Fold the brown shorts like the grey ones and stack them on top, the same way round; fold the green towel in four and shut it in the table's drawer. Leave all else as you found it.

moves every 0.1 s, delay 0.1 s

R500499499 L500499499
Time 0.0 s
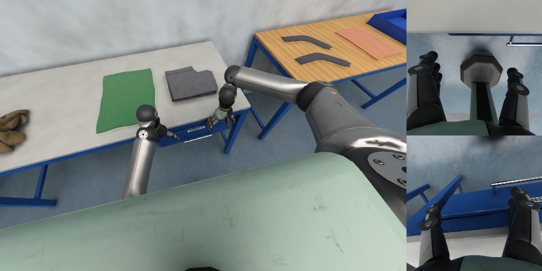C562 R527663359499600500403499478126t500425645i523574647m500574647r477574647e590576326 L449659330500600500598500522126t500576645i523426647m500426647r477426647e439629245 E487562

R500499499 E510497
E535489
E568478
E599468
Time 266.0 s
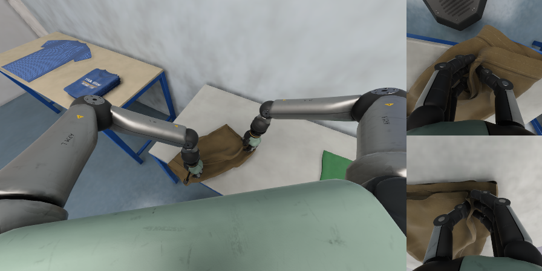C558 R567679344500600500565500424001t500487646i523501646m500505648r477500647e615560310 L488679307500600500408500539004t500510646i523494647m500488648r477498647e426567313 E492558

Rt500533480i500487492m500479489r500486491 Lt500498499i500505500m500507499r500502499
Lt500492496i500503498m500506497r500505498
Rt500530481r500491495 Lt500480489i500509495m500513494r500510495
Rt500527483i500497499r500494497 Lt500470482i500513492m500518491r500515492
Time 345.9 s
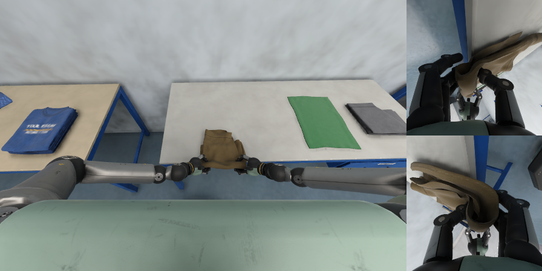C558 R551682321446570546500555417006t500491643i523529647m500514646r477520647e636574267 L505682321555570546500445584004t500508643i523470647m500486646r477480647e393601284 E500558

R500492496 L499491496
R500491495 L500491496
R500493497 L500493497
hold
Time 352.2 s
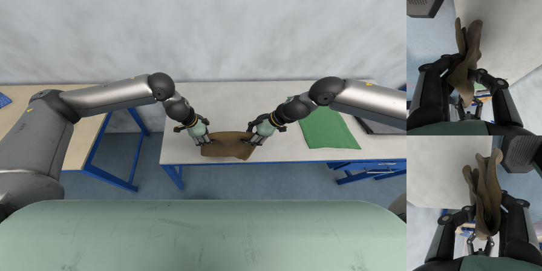C558 R551625333460591511500512401000t500505635i523530647m500523651r477524647e636545279 L505624333540591512500488599000t500492630i523470647m500476651r477476648e404560316 E500558

R498476503497500498500 L499476503497500502500e506469507
R499477503497500498500 L499477502497501502500t500492492e507470506
R499478503498500498500t500511491 L499478502497500502500t500491492e506471505
R499478502498500498500 L499479503498500502500
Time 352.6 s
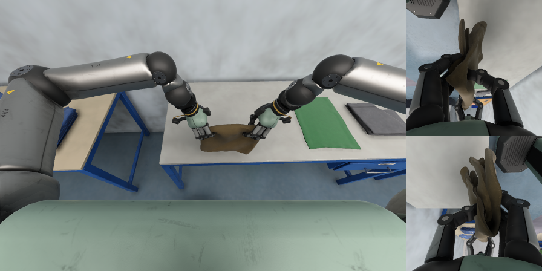C558 R550615335462592507500508400000t500506634i523530647m500523651r477524647e634540282 L505615335537593507500492600000t500491629i523470647m500476651r477476648e406547318 E500558

R499480501498501498500 L499480502498500501500e504476501
R499482501498500498500 L499482501498500501500t500492492e504475500
R499483501498500498500 L499484500498500501500t500493493e505481500
R499485501498500499500 L499486500498500501500e505485500
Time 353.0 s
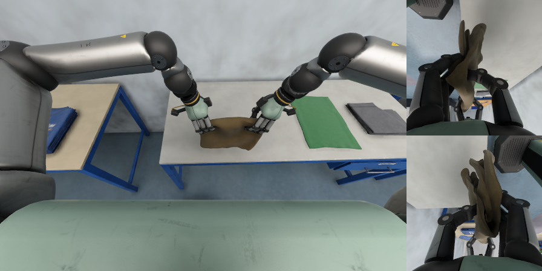C558 R551607336465594504500505400000t500506634i523530647m500523651r477524647e632536285 L505607336535593505500495600000t500491629i523470647m500476651r477476648e408536318 E500558

R499488500499500499500 L498488500499500501500t500493493e504488500
Rt500511491 Lt500492492
L499498499
R499499499t500510491 L499499499
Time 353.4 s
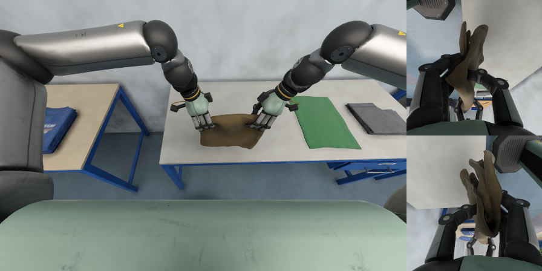C558 R550604336466594503500504400000t500506634i523530647m500524651r477524647e631535286 L505604336535594504500496600000t500491628i523470647m500476651r477476648e409533318 E500558

Lt500492492
hold
hold
R499499498500500500500t500510491 Lt500492493
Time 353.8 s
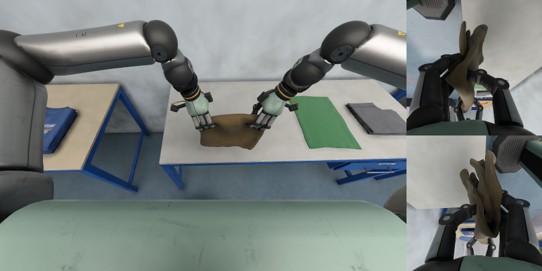C558 R550604336466594503500504400000t500506633i523530647m500524651r477524647e631535286 L505604336535594504500496600000t500491628i523470647m500476651r477476648e409533318 E500558

hold
Lt500492492
Lt500493492
hold
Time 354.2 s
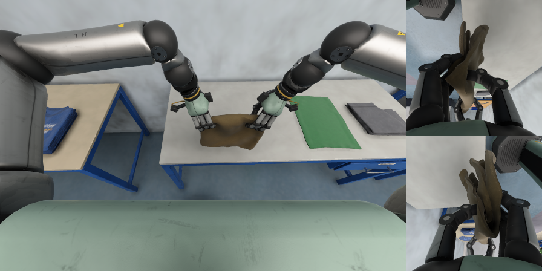C558 R550604336466594503500503400000t500506633i523530647m500524651r477524647e631535286 L505604336535594504500496600000t500491627i523470647m500476651r477476648e409533318 E500558

hold
Rt500510491 Lt500492492
Rt500510491
hold
Rt500509492
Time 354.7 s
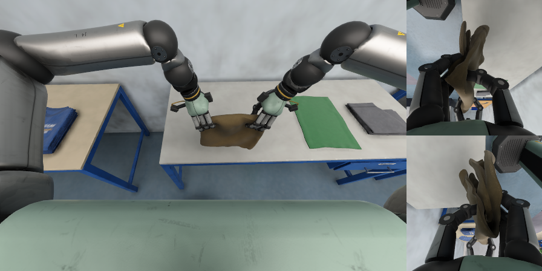C558 R550604336466594503500503400000t500506632i523530647m500524651r477524647e631535286 L505604336535594504500496600000t500490627i523470647m500476651r477476648e409533318 E500558

Lt500493493
hold
Lt500493494
Rt500510491
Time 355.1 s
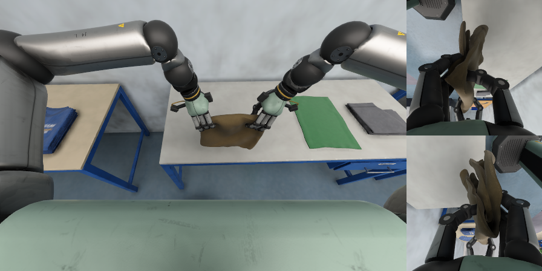C558 R550604336466594503500503400000t500506632i523530647m500524651r477524647e631535286 L505604336535594504500496600000t500491627i523470647m500476651r477477648e409533318 E500558

Lt500492492
hold
Rt500510491
hold
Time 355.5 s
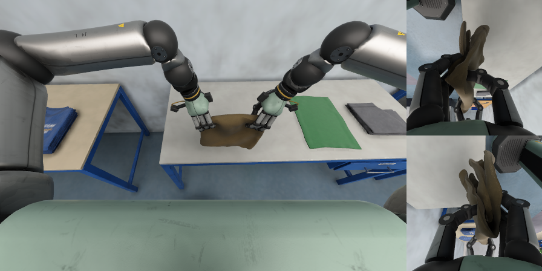C558 R550604336466594503500503400000t500507632i523530647m500524651r477524647e631535286 L505604336535594504500496600000t500490627i523470647m500476650r477477648e409533318 E500558

Rt500509492
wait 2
Lt500493493
B500498500
Lt500493494 B501494500
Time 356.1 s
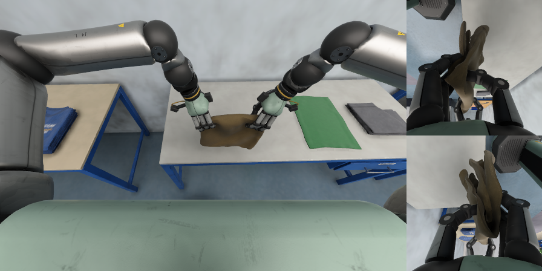C558 R550604336466594503500503400000t500507632i523530647m500524651r477524647e631535286 L505604336535594504500496600000t500490626i523470647m500476650r477477648e409533318 E500558

B502490500
Rt500510491 B503486500
Lt500492492 B503483500
B504479501
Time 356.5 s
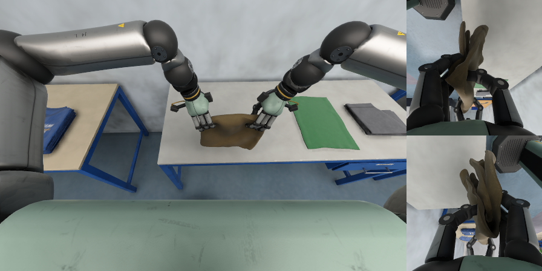C558 R551604336466594503500503400000t500507632i523530647m500524651r477524647e633535286 L506604337535594504500496600000t500491627i523470647m500476650r477477648e410533318 E500558

B504475501
Rt500509492 B505472500
B506469500
B506465500
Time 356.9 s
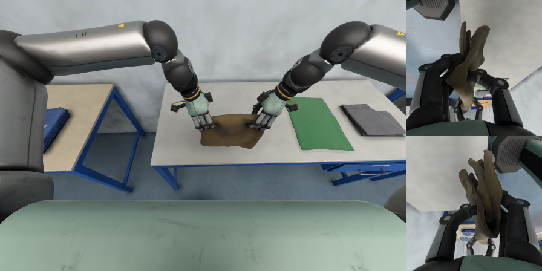C558 R550604336466594503500503400000t500507631i523530647m500524651r477524647e634535286 L506604336535594504500496600000t500490626i523470647m500476650r477477648e411533319 E500558

B506462501
Lt500493493 B507458501
B508455501
Lt500493494 B509452500
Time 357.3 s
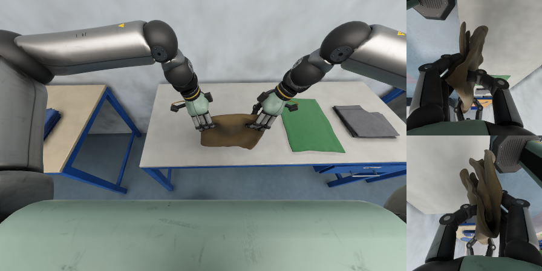C558 R550604336466594503500503400000t500507631i523530647m500524651r477524647e632535286 L506604336535594504500496600000t500490626i523470647m500476650r477477648e409533318 E500558

Rt500509491 Lt500493495 B509450500
Rt500510491 Lt500493494 B509448501
Lt500492492 B510444501
Rt500510491 Lt500493492 B511443501
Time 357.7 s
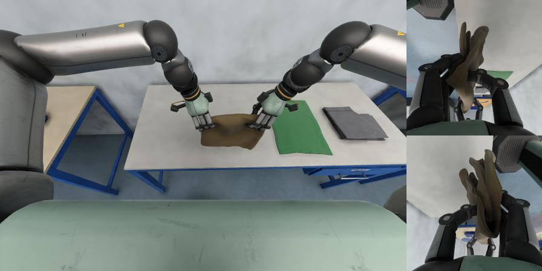C558 R550604336466594503500503400000t500507631i523530647m500524651r477524647e635535286 L506604336535594504500496600000t500490627i523470647m500476651r477477648e412533319 E500558

Rt500509492 B511440501
B511439501
Lt500492492 B511436500
B511436500
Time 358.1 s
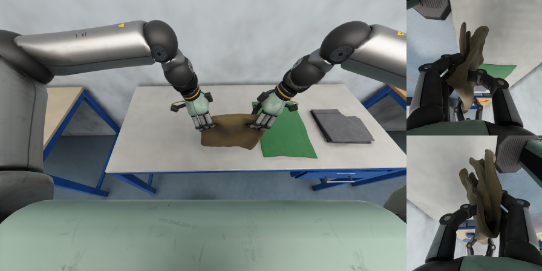C558 R550604336466594503500503400000t500507631i523530647m500524651r477525647e635535286 L506604336535594504500496600000t500490626i523470647m500476650r477477648e413533319 E500558

B512434501
Lt500493493 B512432501
B512433501
Lt500493494 B512432501
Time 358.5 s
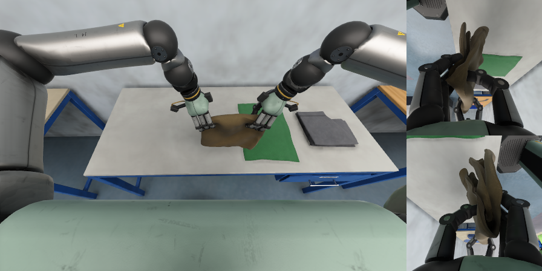C558 R550605336466594503500503400000t500507631i523530647m500524651r477525647e635535286 L505604336535594504500496600000t500490626i523470647m500476651r477477648e412533319 E500558

Rt500509491 Lt500493495 B513429501
Rt500510491 Lt500493494 B512431501
Lt500492492 B512431501
Lt500493492 B513431501
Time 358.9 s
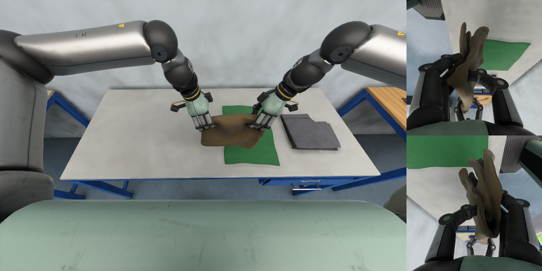C558 R550605336466594503500503400000t500507630i523530647m500524651r477525647e635535286 L505604336535594504500496600000t500490627i523470647m500476651r477477648e412533319 E500558

Rt500509492 B513432501
R498498499 B512431501
Lt500492492 B512431501
B512432501
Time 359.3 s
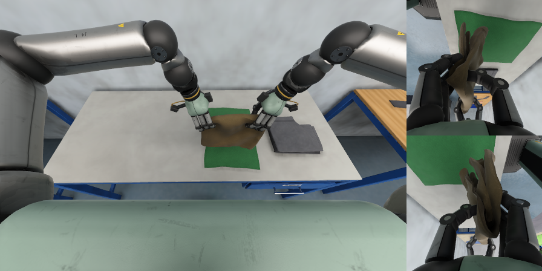C558 R550604336466594503500503400000t500507631i523530647m500524651r477525647e635535286 L505604336535594504500496600000t500490626i523470647m500476650r477477648e413533319 E500558

B512433501
Lt500493493 B512435501
Lt500493494 B511437501
B511439501
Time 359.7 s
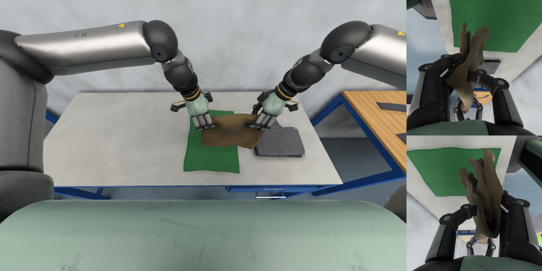C558 R550604336466594503500503400000t500507630i523530647m500524651r477525647e634535286 L505604336535594504500496600000t500490626i523470647m500476651r477477648e412533319 E500558

Rt500509491 Lt500493495 B510442500
Lt500493494 B510443500
Lt500492492 B510444501
Rt500509491 Lt500493492 B510446501
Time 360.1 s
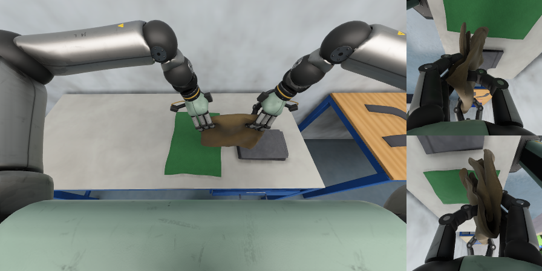C558 R550604336466594503500503400000t500507630i523530647m500524651r477525647e634535287 L505604336535594504500496600000t500490627i523470647m500476651r477477648e412533319 E500558

B509450501
B508453501
B508456500
Lt500492492 B508459500
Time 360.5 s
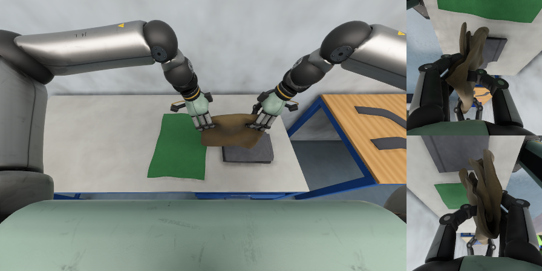C558 R550605336465594503500503400000t500507630i523530647m500524651r477525647e633535286 L505604336534594504500496600000t500490626i523470647m500476651r477477648e410533318 E500558

B507462501
Lt500493493 B506465501
Lt500493494 B505468500
B505471500
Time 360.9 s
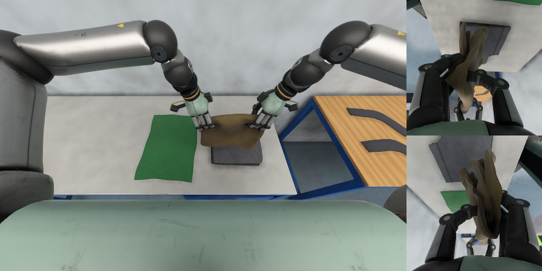C558 R550604336466594503500503400000t500508629i523530647m500524651r477525647e632535286 L505604336534594504500496600000t500490626i523470647m500476651r477477648e410533318 E500558

Rt500509491 Lt500493495 B505475501
Lt500493494 B504480500
Rt500509492 Lt500492492 B503483500
Lt500493492 B502487500
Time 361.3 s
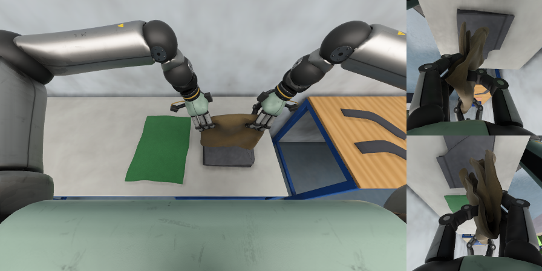C558 R550604336465594503500503400000t500508629i523530647m500524651r477525647e630535286 L505604336534594504500496600000t500490627i523470647m500476651r477477648e408533318 E500558

Rt500509491 B502490501
Rt500509492 B501494500
hold
Lt500492492
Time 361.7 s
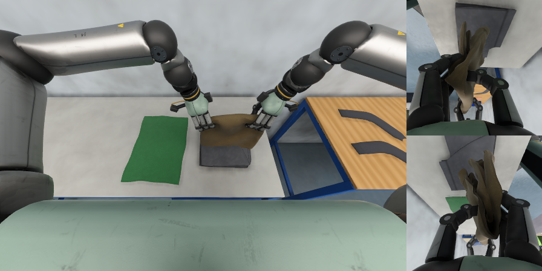C558 R550604336466594503500503400000t500508629i523530647m500524651r477525647e631535286 L505604336535594504500496600000t500490626i523470647m500476651r477477648e408533318 E500558

hold
Lt500493493
Lt500493494
hold
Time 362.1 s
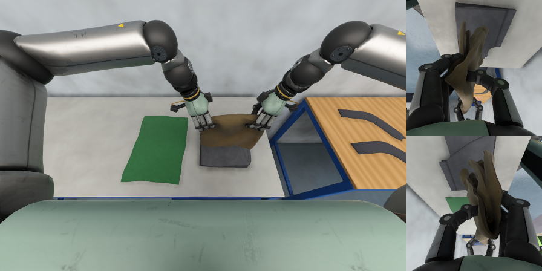C558 R550604336466594503500503400000t500508629i523530647m500524651r477525648e632535286 L506604336535594504500496600000t500490626i523470647m500476651r477477648e409533318 E500558

Rt500509491 Lt500493495
Lt500493494
Rt500509492 Lt500492492
Lt500493492
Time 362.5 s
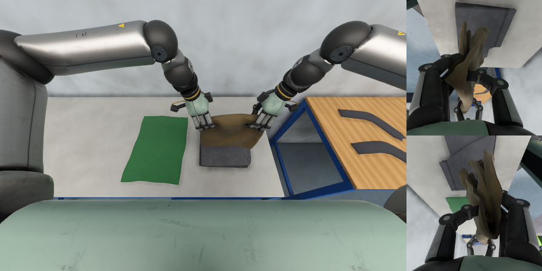C558 R550604336466594503500503400000t500508629i523530647m500524651r477525648e631535286 L505604336535594504500496600000t500490627i523470647m500476651r477477648e409533318 E500558

Rt500509491
R499499499t500508492 L499499499
hold
Lt500492492
Rt500509492
